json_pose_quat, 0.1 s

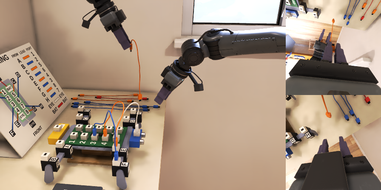R 398 65 108, 19 46 -86, 93 -36 1, 36. L 439 197 289, 0 -50 -87, 100 0 0, 13. Base. Camera -531 21 504, 92 11 -38, 12 -99 0
{"right": {"position": [0.398, 0.065, 0.108], "rotation": [0.142, -0.796, -0.546, -0.218], "gripper": 0.036}, "left": {"position": [0.439, 0.197, 0.289], "rotation": [0.183, 0.685, 0.682, -0.181], "gripper": 0.013}, "base": [0.000, 0.000, 0.000]}

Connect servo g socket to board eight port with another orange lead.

{"right": {"position": [0.398, 0.073, 0.107], "rotation": [0.133, -0.818, -0.514, -0.223], "gripper": 0.033}, "left": {"gripper": 0.000}}
